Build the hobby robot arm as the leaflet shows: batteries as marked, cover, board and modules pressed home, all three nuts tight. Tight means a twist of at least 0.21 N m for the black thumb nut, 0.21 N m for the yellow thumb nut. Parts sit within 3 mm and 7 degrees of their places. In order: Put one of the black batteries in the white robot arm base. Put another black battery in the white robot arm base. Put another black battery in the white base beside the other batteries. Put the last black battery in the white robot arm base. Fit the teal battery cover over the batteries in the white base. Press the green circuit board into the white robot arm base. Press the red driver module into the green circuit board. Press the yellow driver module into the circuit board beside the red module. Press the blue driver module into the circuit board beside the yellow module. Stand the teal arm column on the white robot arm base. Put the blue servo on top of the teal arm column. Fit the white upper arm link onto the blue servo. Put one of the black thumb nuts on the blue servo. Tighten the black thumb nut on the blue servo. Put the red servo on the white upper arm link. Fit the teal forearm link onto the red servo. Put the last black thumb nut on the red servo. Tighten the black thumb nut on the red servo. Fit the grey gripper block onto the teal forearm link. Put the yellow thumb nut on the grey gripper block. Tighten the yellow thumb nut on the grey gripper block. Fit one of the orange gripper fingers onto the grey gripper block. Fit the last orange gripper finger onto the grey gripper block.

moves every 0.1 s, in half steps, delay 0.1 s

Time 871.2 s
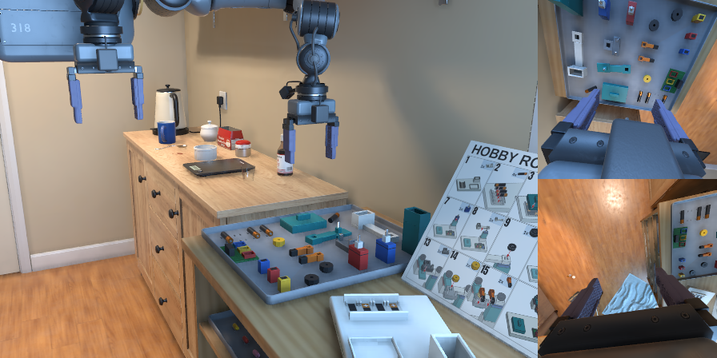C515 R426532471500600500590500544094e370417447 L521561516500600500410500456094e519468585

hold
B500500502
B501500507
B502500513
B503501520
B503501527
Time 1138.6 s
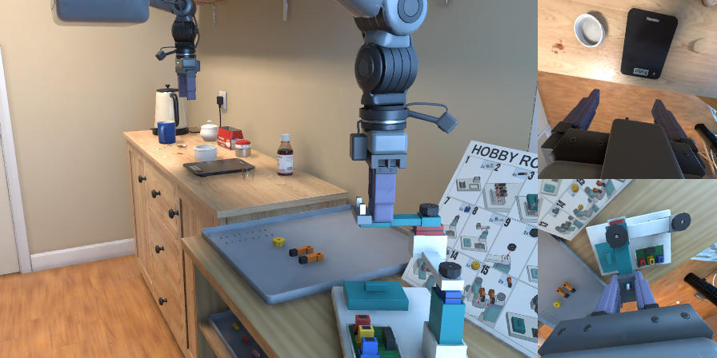C515 R540562424502600497497497400027e481452405 L428543672500600500542500409094e359450672

hold
hold
hold
hold
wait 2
R500480500
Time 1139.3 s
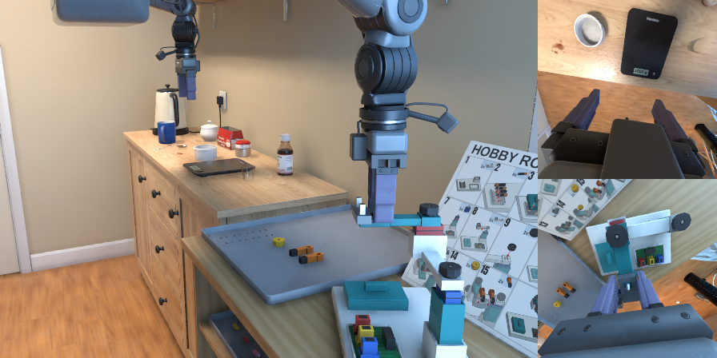C515 R540562424502600497497497400035e481452405 L428543672500600500542500409094e359450672

R500460502
R497448511
R486450528500498500507
R476470553
R467494578500498502500
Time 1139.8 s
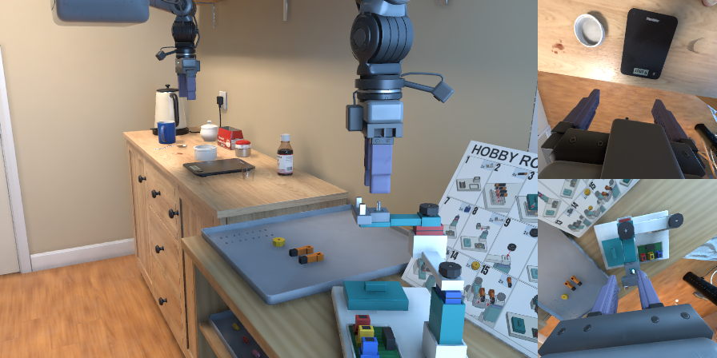C515 R538551429502600497497497400035e477449404 L428543672500600500542500409094e359449672

R460518592
R457538595502498501500
R457554595502496501500
R460562592
R462564589500498500500e547542534
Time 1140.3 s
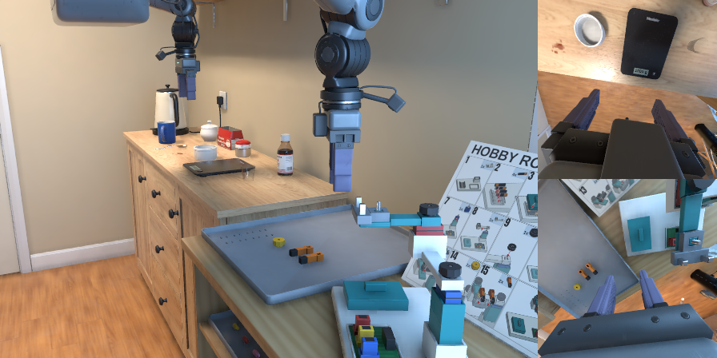C515 R527560454501600498500498400042e483454407 L428543672500600500542500409094e359450672

R462564589502496500500e547546540
R464562589502496500500e546550545
R457566588500498502500
R460564590502498501500
R459564588502496501500
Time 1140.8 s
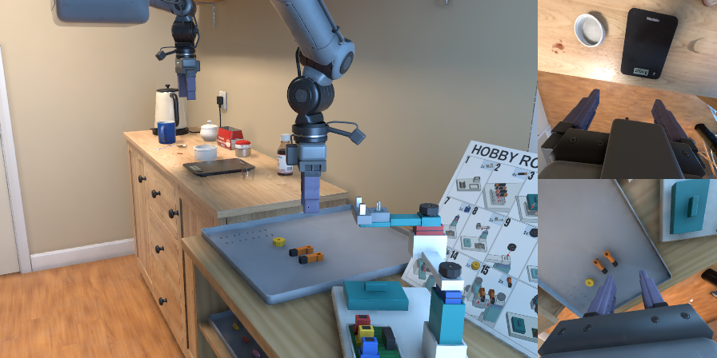C515 R517578479500600499503499400042e496468418 L428543672500600500542500409094e359450672

R459562588
R462562589500498500500
R464560583500498500500
R466552574500498500500
R474538556500498500500
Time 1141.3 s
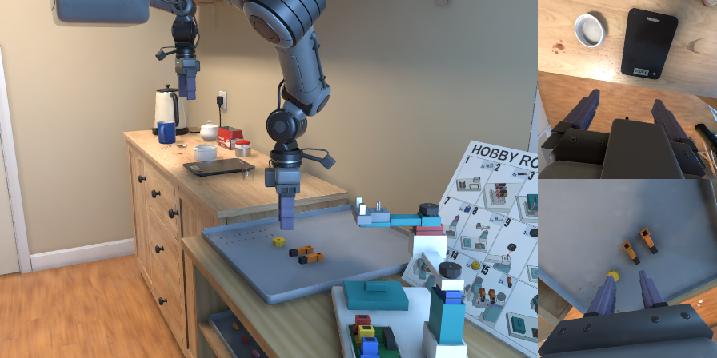C515 R506595503500600499505499400042e504486437 L428543672500600500542500409094e359450672

R485526539
R494514518
hold
R500498500
hold
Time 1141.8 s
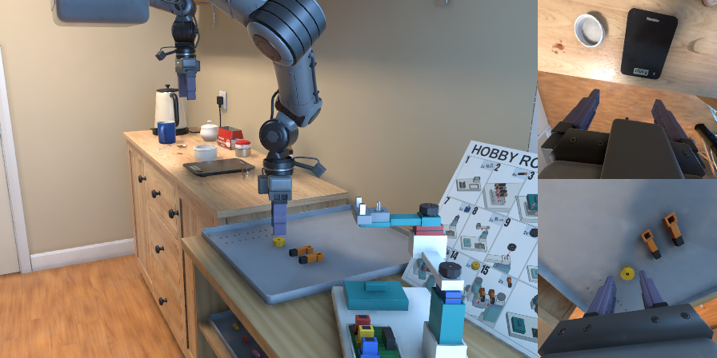C515 R503600510500600499506499400042e505493446 L428543672500600500542500409094e359450672

R500502500
R500516500502498500500
R500530500
R500534498
R500528500
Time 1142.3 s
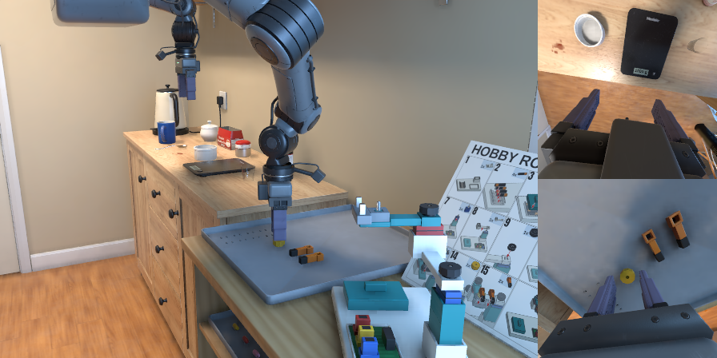C515 R503605510500600500507500400042e504494446 L428543672500600500542500409094e359450672

R500516498
R500506500
hold
R500500500500500500460
R500500500500500500460
R500500500500500500460
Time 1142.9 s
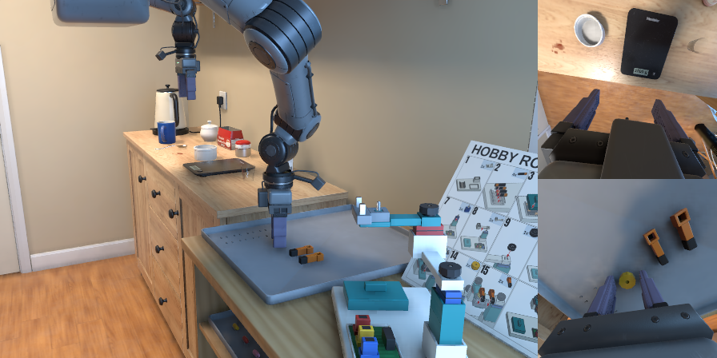C515 R503608510500600500507500400042e504496447 L428543672500600500542500409094e359450672

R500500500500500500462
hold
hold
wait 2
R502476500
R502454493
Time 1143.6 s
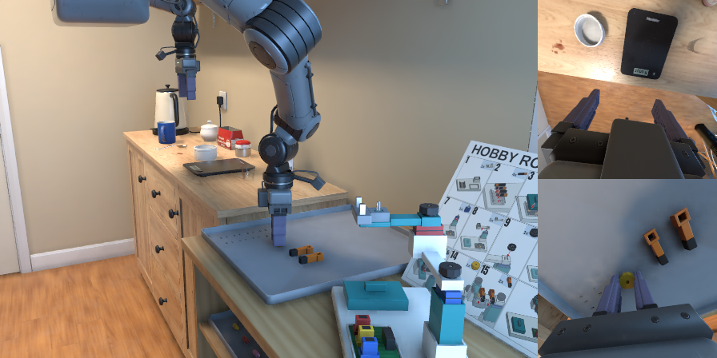C515 R503608510500600500507500400025e504496447 L428543672500600500542500409094e359450672

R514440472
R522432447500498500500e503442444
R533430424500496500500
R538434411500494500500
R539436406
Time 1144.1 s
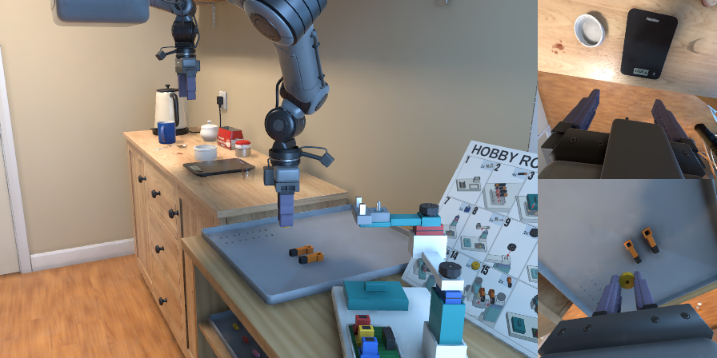C515 R508591499501600500508500400025e504483435 L428543672500600500542500409094e359449671

R541434406500496502500
R541436406500494502500
R541436406498494500500
R540436408498496500500
R540434408500496500500
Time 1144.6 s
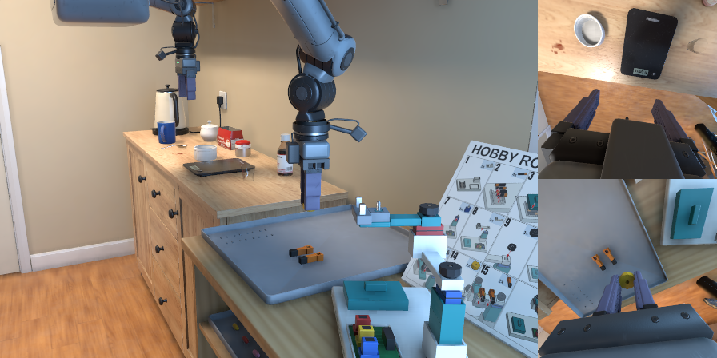C515 R519573473500600500513500401025e493465415 L428543672500600500542500409094e359449672

R541434406500496500500
R541436404500494500500
R541438406500494500500
R543442403498496500500
R543464403498496500500
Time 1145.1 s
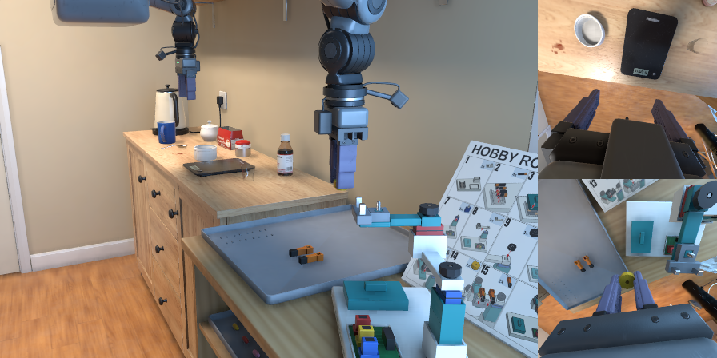C515 R530555447500600501518501402025e480451405 L428543672500600500542500409094e359449672

R540486408500496500500
R530498429500496500500
R521502452
R511504477
hold
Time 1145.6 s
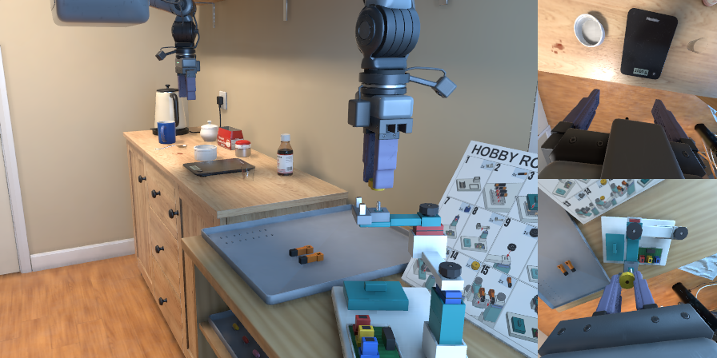C515 R539550425500600501521501402025e477449403 L428543672500600500542500409094e359449672

R500500500
hold
hold
R498504500
R498510500
R498512500
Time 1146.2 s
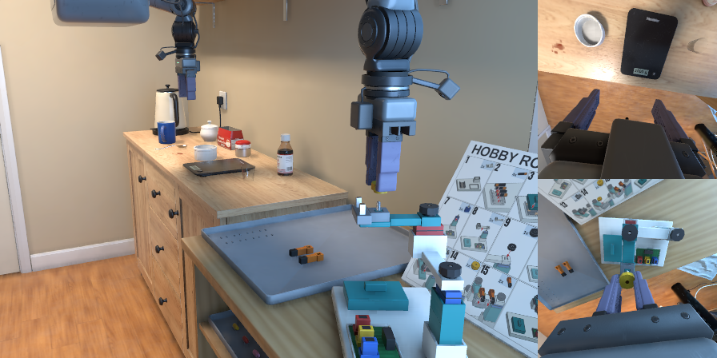C515 R539551424500600500521500402025e477449403 L428543672500600500542500409094e359450672

R500512500
R500512498
R500510500
R500510500
R500512500
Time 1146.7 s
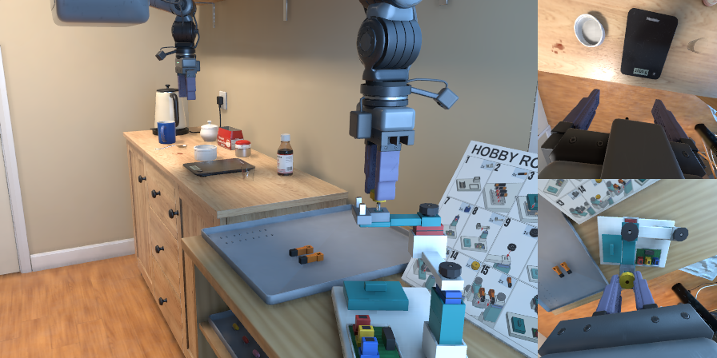C515 R539554424500600500521501402025e478449404 L428543672500600500542500409094e359450672

R500512500
R500512500498500499500
R500500500500500500500
R501498498500500500500
R502496500
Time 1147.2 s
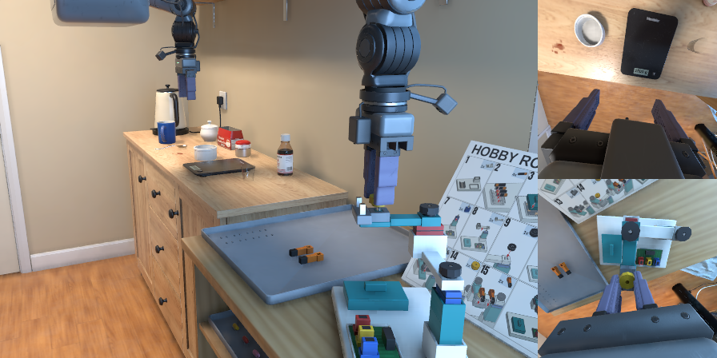C515 R539555424500600501521501402025e478450404 L428543672500600500542500409094e359450672

hold
hold
hold
R500490500
R500480500
R502476500
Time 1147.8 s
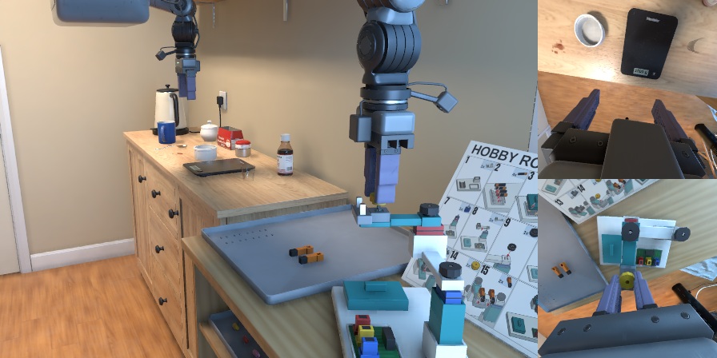C515 R539554424500600500521501402025e478450404 L428543672500600500542500409094e359450671

R500480498
R500488498498500500500
R500496500
hold
hold
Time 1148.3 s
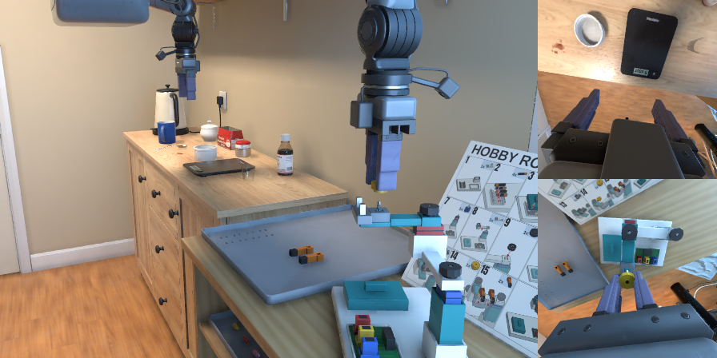C515 R539550424500600500521500402025e477448403 L428543672500600500542500409094e359450672

R500502500
R500506500
R500510500
R500510500
R500510500
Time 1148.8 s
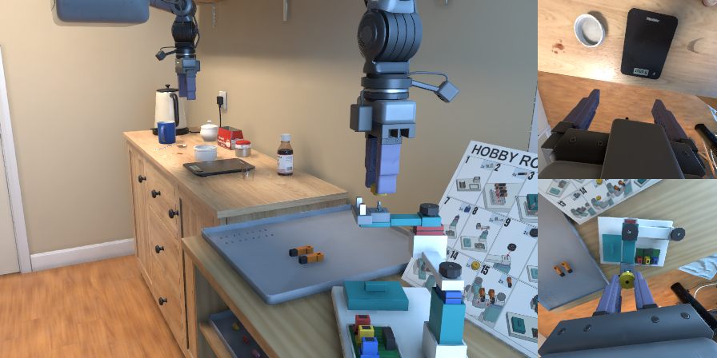C515 R539552424500600500521500402025e477449403 L428543672500600500542500409094e359450672

R500512500
R500512500
R500512500
R500510500
R500510500
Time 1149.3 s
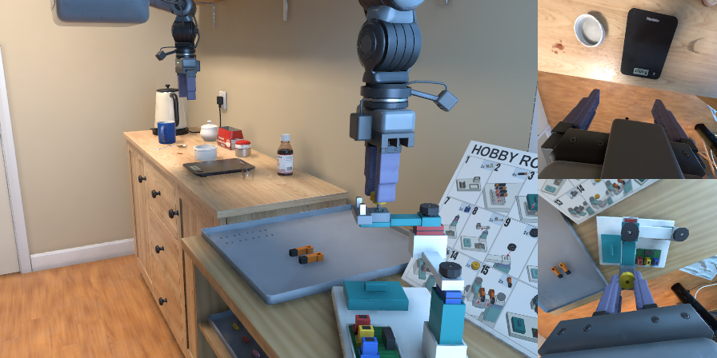C515 R539555424500600500521500402025e478450404 L428543672500600500542500409094e359450672

R500512500
R500510500
hold
R500502500502500500500
hold
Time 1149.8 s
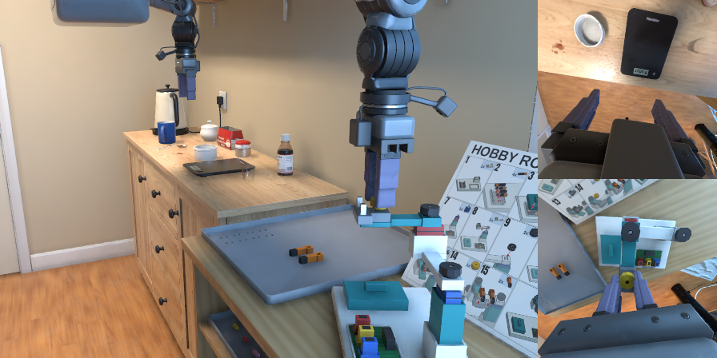C515 R539557424500600500521500402025e479450404 L428543672500600500542500409094e359450672

hold
R500502500500546500500
R500502500500590500500
R500502500500604500500
R500502500500606500500
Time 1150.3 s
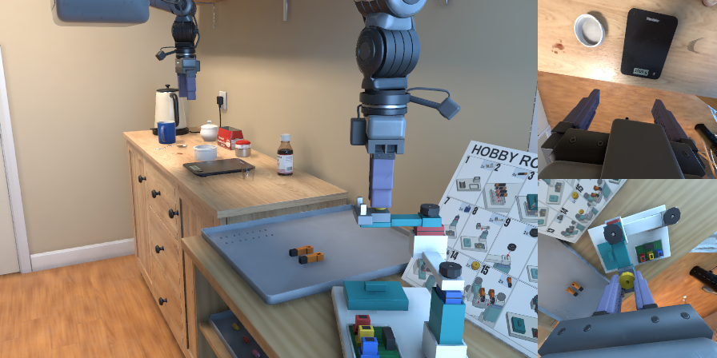C515 R539557424501600500478500402025e479450404 L428543672500600500542500409094e359450672

R500502500502608500500
R500502498502608500500
R500502498500608502500
R500502498500608502500
R500502498500606502500
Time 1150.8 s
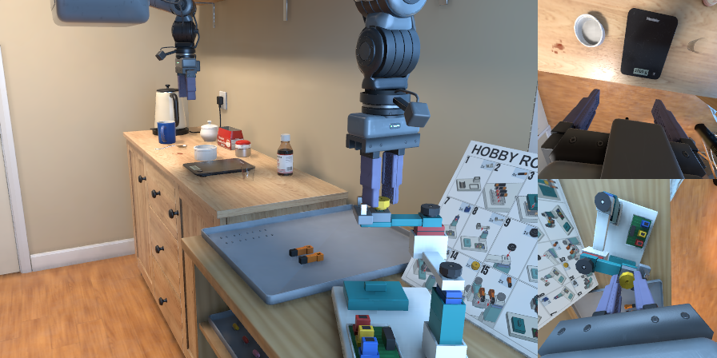C515 R539557424501600500406501467025e479450404 L428543672500600500542500409094e359450672

R498502499500608502500
R498502499500608502500
R498502499500608502500
R498502499500608502500
R498502499500606502500
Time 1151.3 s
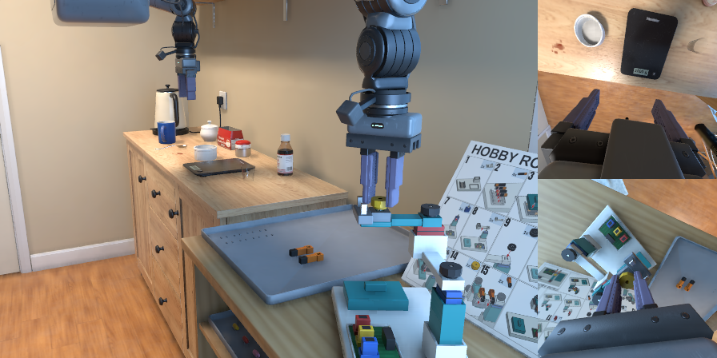C515 R539557424501600500422501563025e479450404 L428543672500600500542500409094e359450672

R498504499500606502500
R498504500502608501500
R498502500502608501500
R498502500502600501500
R498502500500562502500
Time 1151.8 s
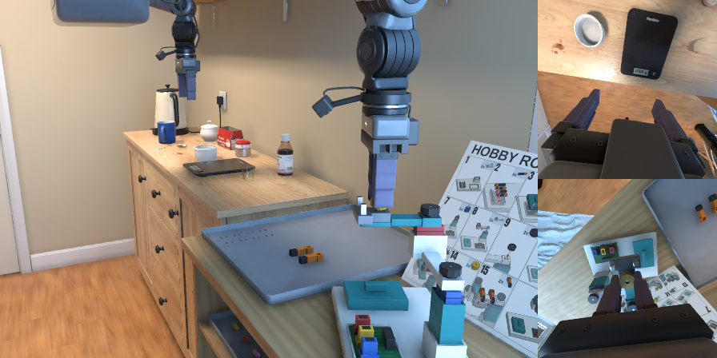C515 R539557424500600500511500599025e479450404 L428543672500600500542500409094e359450672

R498502500500522502500
hold
hold
R498502500502502501510
R500502500500502502509
R500502500500500502500
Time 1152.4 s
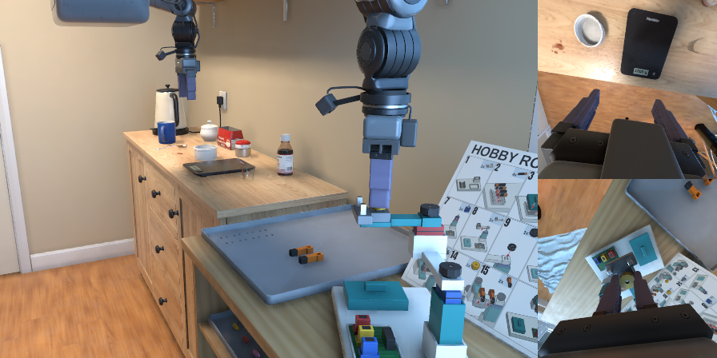C515 R539557424500600500529500596025e479450404 L428543672500600500542500409094e359450672

hold
R500498498500492500500
R500488500500456500500
R500480500500416500500
R500484500500398500500
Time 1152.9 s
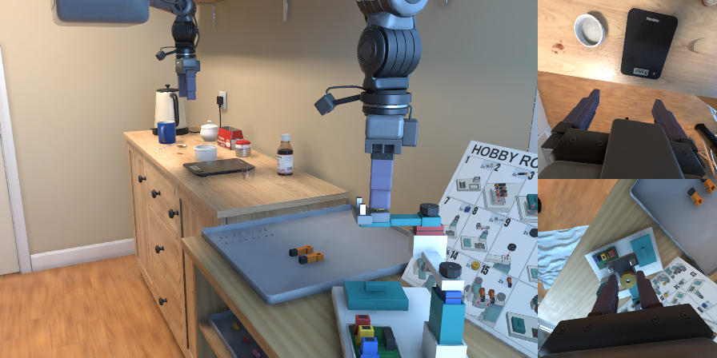C515 R539556424500600500515500599034e479450404 L428543672500600500542500409094e359450672

R500494500500394500500
R500500500500394500500
R500500500500394500500
R500500500498394500500
R500500500498394500500
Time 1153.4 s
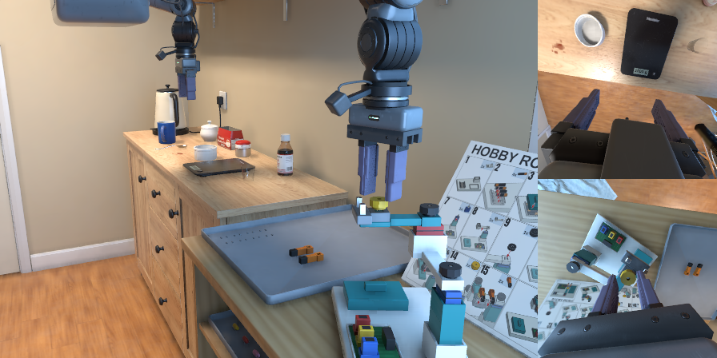C515 R539554424500600500425500566034e478449404 L428543672500600500542500409094e359450672

R500500500500394500500
R500500500500394500500
R500500500500394500500
R500500500500396500500
R500500500500396500500
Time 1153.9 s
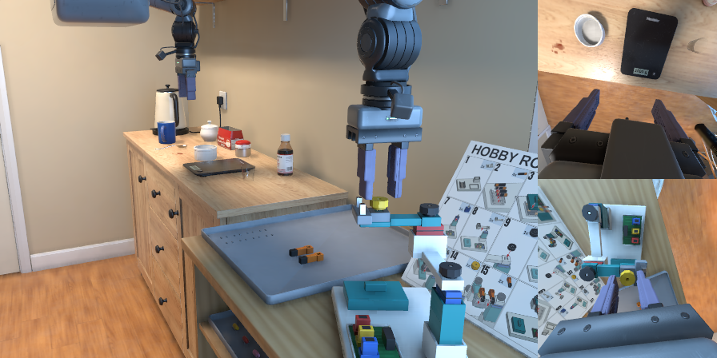C515 R539554424500600500404500471034e478449404 L428543672500600500542500409094e359450672

R500500500500394500500
R500500500500394500500
R500502500500394500500
R500512500500394500500
R500518500500402500466
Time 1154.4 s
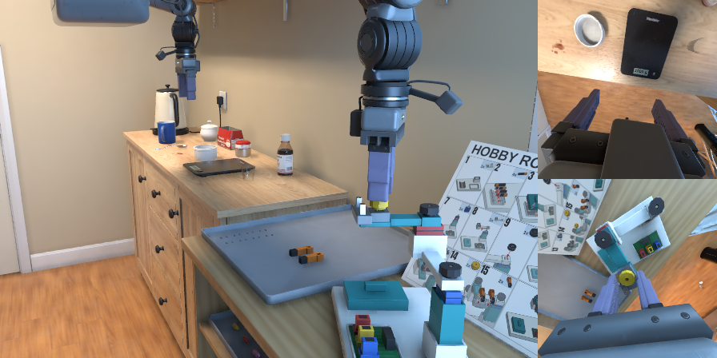C515 R539554424500600500474500404034e478448404 L428543672500600500542500409094e359450672

R500514500500440500500
R500504500500478498500
R500500500
R500500500500508500500
R502500500500546500500
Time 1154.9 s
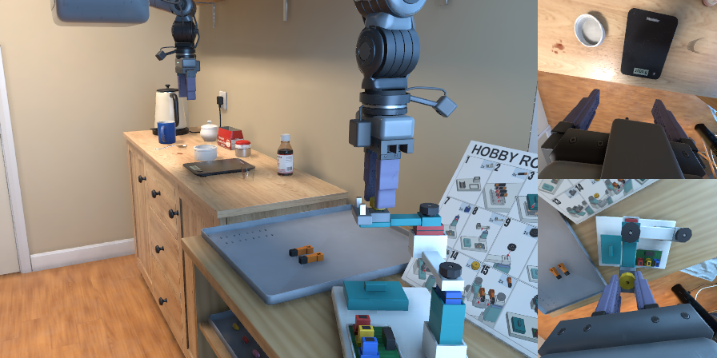C515 R539557424500600500521500402027e479449404 L428543672500600500542500409094e359450672

R500500500500586500500
R500500500500602500500
R500500500500606500500
R500500498500606500500
R500500498500606500500
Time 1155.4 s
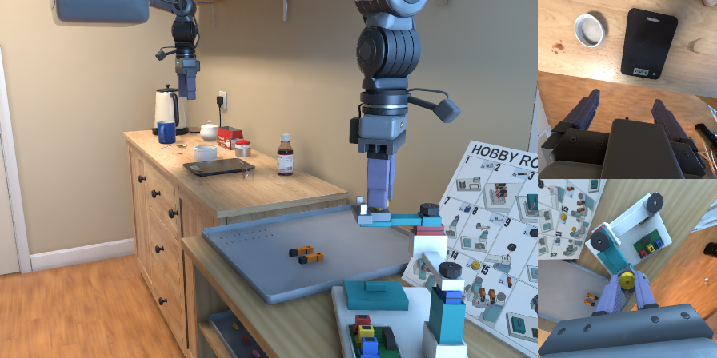C515 R539557424500600500449500414027e479449404 L428543672500600500542500409094e359450672

R500500500500606500500
R500502500500606502500
R498502500500606502500
R498502499500606502500
R498502499500606502500
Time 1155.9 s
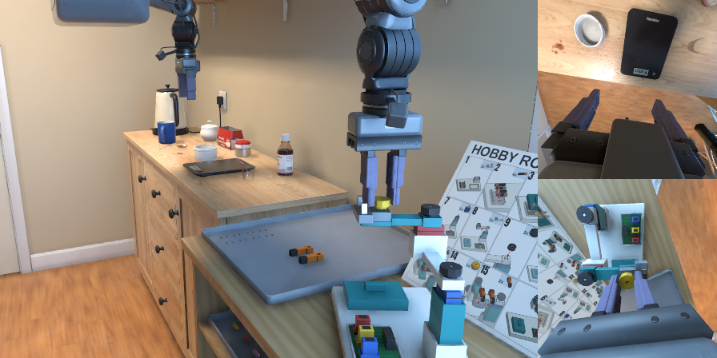C515 R540557424501600500400501497027e479449404 L428543672500600500542500409094e359450672

R498502500500606502500
R498502500500606502500
R498502500502606501500
R498502500502606501500
R498502500502606501500
